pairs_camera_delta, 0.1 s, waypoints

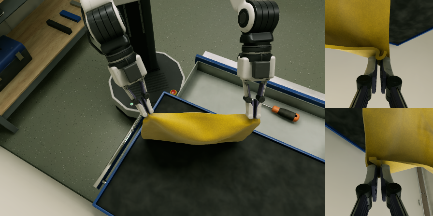R -42 2 629, 36 83 42, 85 -48 23, 4. L 221 9 613, 6 96 29, 100 -5 -5, 4. Camera 1766, -5 -48 -88

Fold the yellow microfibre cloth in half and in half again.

R: position x=+0 y=+0 z=+0 rotation rx=+0.5 ry=+0.2 rz=-0.5 grip=-4 | L: position x=+0 y=+0 z=+0 rotation rx=+0.6 ry=+0.0 rz=-0.1 grip=-4
